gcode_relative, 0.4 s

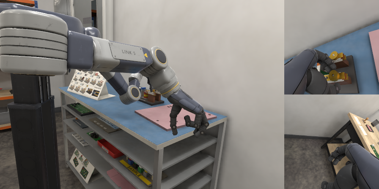R 493 -241 175, 0 0 -100, 100 0 0, 49, tips 15 14 125, 24 79 126, 6 78 125, -10 40 66, -21 40 60. L 414 584 112, 1 0 -100, -45 -90 0, 34, tips 15 -23 124, 24 -72 126, 6 -72 126, -10 -40 62, -22 -40 55. Base. Camera 366 -797 428, -2 97 -25, 100 3 4

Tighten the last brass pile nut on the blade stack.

T1 G91 G1 X0.0 Y0.0 Z0.0 A0.0 B0.0 C0.0 S49.2
T2 G91 G1 X1.0 Y-0.2 Z0.6 A0.3 B-0.1 C19.9 S33.9
T2 M100 (middle) 1.0 0.4 0.0
T2 M100 (ring) 0.1 0.1 2.4
T2 M100 (little) -0.5 -0.1 1.3
